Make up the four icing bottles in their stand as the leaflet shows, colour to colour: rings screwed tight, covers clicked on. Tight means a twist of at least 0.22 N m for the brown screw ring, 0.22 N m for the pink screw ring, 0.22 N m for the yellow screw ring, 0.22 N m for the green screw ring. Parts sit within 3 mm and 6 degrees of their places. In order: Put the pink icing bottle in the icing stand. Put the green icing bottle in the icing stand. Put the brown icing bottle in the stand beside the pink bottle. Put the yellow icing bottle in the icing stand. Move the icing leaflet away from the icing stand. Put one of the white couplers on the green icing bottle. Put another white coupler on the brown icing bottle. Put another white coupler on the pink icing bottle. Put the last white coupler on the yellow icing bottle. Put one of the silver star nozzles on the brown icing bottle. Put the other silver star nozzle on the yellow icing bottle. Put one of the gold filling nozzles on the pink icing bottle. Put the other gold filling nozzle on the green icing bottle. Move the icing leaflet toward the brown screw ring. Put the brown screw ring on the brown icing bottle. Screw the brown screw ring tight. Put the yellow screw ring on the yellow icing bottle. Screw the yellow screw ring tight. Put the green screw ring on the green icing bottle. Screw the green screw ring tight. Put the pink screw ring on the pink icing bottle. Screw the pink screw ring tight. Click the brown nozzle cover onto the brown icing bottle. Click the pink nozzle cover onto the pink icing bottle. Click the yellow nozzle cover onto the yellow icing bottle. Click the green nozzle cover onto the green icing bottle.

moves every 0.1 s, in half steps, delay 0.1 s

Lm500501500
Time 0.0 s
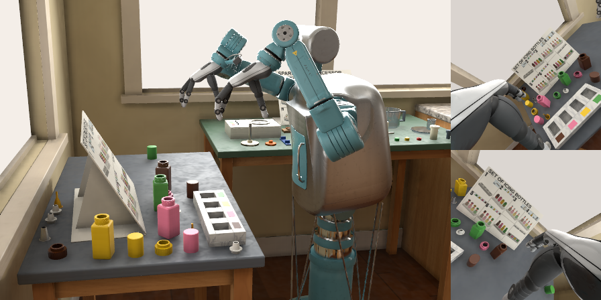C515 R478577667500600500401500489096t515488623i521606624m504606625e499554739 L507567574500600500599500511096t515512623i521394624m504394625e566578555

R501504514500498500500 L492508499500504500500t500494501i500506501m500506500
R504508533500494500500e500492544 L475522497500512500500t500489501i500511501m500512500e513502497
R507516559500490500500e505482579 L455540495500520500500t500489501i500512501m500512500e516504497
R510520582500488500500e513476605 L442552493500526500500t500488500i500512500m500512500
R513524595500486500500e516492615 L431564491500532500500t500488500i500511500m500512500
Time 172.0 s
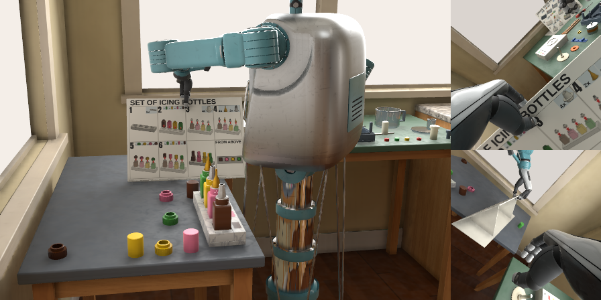C515 R539579766499600500400499496035t516522624i521572626m504572625e621557739 L461587718500600499514499401001t516467624i524450625m505451623e453535622

L506486459i496517492e477486462
L507482451t503473489
L506480444i498514493
L508480440
L508482440m501504497
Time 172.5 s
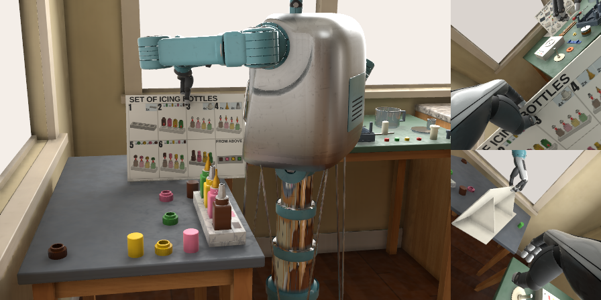C515 R539579766499600500400499496035t516522624i521572626m504572625e622557739 L463582704500600500513500401000t515464623i522452625m504450623e447532610

L508482447
L505472468
L501458489500500500500
L499454498500496500500
L495458494500490500500t503477490m500507496
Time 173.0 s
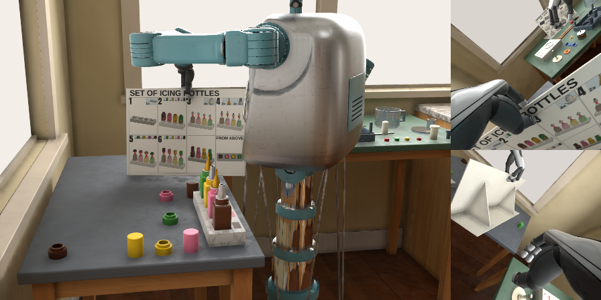C515 R539579766499600500400499496035t516522624i521572626m504572625e622557739 L464574697500600501515501401000t515464623i522452624m505448623e444528603

L486464473499482498500e494474477
L476472455499472498500e491474461
L469482443500466500500
L466488435500464500500
L464492434500462500500
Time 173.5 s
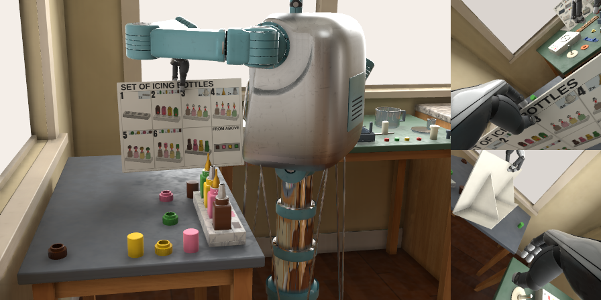C515 R538579766499600500400499496035t516522624i521572626m504572625e622556739 L457567685500600501539501408000t515464623i522452624m504449623e442523592

L464494434498462501500
L464496434498462501500
L463498435499462498500e500494449
L463498435499462498500t505477490i497513494m500508496e502490452
L464498434498462501500
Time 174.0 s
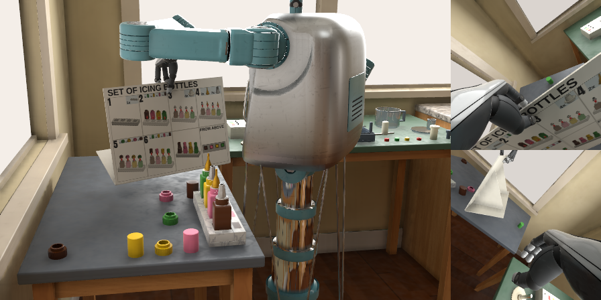C515 R539579766499600500400499496035t516522624i521572626m504572625e622556739 L447567667500600501569500428000t515463623i522452625m504449623e442522578

L464498434498462501500
L464500434500462500500
L464498434500462500500
L464498434497464500500
L464498434497464500500e510494458
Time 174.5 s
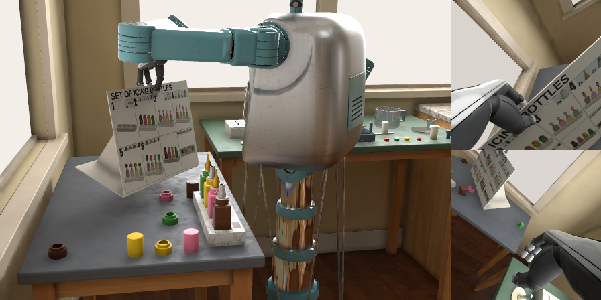C515 R538579766499600500400499496035t516522624i521572626m504572625e622556739 L437567649500600501590500456000t516463623i521451625m504451622e444522565

L464498434500462500500e513494462
L464498434500462500500e513500462
L463500435500462500500e513502462
L463502435498462501500e512504464
L463500435498462501500e513502469
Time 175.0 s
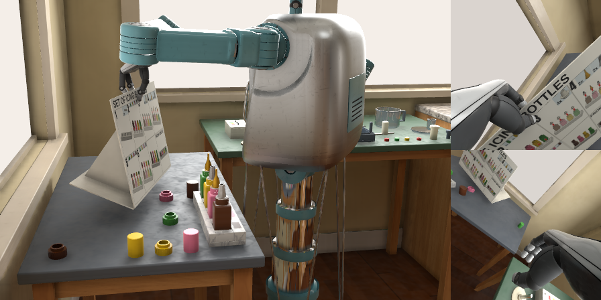C515 R538579766499600500400499496035t516522624i521572626m504572625e621557739 L427567631500600501600500491000t516463623i521451625m504450623e447523554

L464506434499462498500e515500467
L468510436499464498500t503477490
L473520447498468501500
L477526459498472501500
L487526477500482500500
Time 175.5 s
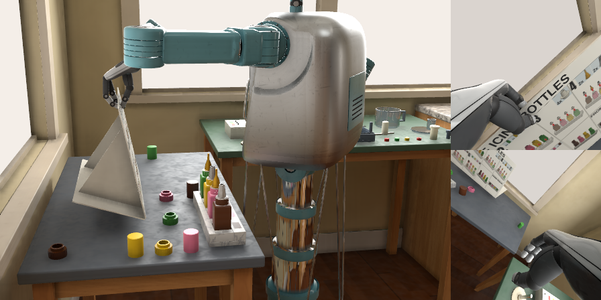C515 R538579766499600500400499496035t516522624i521572626m504572625e622556739 L419571615500600500597500522000t516463623i521451625m504450623e451524548

L497522493
L500512500
L501504502
Lt502478490m501507495
hold
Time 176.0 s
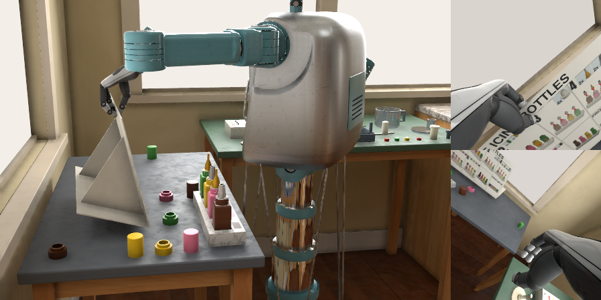C515 R538579766499600500400499496035t516522624i521572626m504572625e622556739 L419575614500600501597500525000t516463623i521451625m504450622e451526547

L500500500
L498508501498500501500
L497518500
L497522500
L496520498
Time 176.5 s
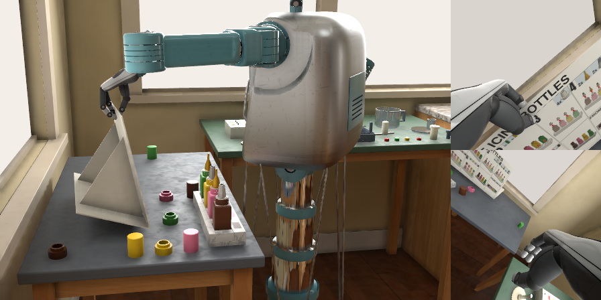C515 R538579766499600500400499496035t516522624i521572626m504572625e622556739 L418578614500600500597500525000t515463623i521451625m503451622e451527548

L486512496
L474508493
L461510490
L452512488
L450516486
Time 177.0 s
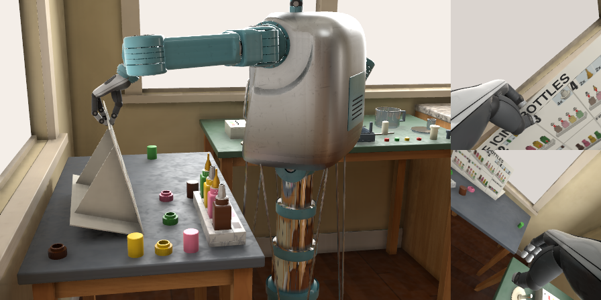C515 R539579766499600500400499496035t516522624i521572626m504572625e622556739 L410582612500600500597500525000t515463623i521451625m503450622e451529547

L450518486
L454520488
L460520489
L470518491
L479516494e498500501
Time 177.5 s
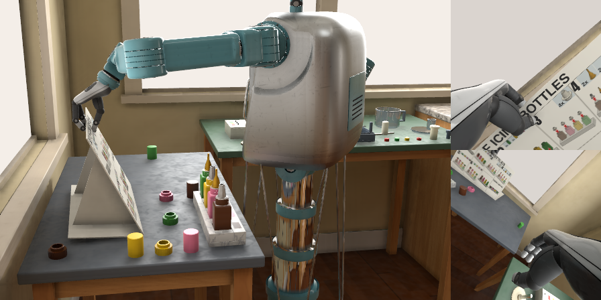C515 R539579766499600500400499496035t516522624i521572626m504572625e622556739 L399586609501600500597498525000t515465623i521450625m503450622e451530548

L489510496
hold
hold
hold
L500500500500500500500
hold
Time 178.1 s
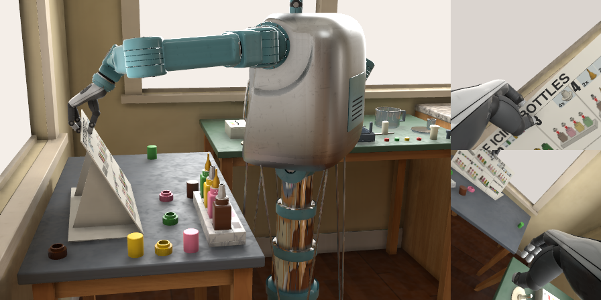C515 R539579766499600500400499496035t516522624i521572626m504572625e622556739 L397587609502600501597498525000t515465623i521449626m503450622e450530548

hold
hold
L500500500500500500500
hold
hold
